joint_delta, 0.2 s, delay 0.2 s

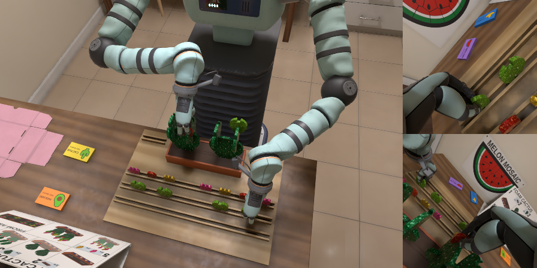R joints 61 31 -57 114 81 -127 123, 436 -35 220, -9 -2 -100, 100 0 -9, 4, tips 12 30 104, 17 47 105, 3 47 105. L joints 48 33 -50 71 55 -73 66, 574 182 56, -15 0 -99, -99 -1 15, 5, tips 13 -30 104, 18 -47 105, 3 -49 105. Torso joints 321. Base. Camera 899 179 934, -53 -20 -83, -27 96 -6

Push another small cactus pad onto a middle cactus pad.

R500501501501501500500504t500498500i500502500m500502500 L508528518569534431536495t500497499i500502499m500500500 B500500500
